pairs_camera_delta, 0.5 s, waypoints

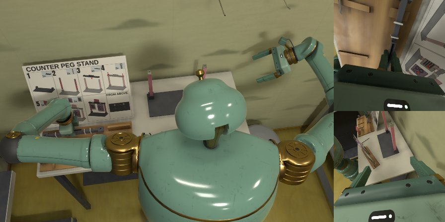R 378 -177 1268, -82 29 50, 1 -86 51, 110. L -411 94 1334, 0 51 86, -13 -85 50, 10. Base. Camera 1232, 0 -51 -86

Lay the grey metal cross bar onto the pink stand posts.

R: position x=+0 y=+0 z=+0 | L: position x=+0 y=-9 z=-17 rotation rx=+0.1 ry=+0.0 rz=+0.0 grip=-9 | base forward=+0 left=+0 turn_left=+0.0
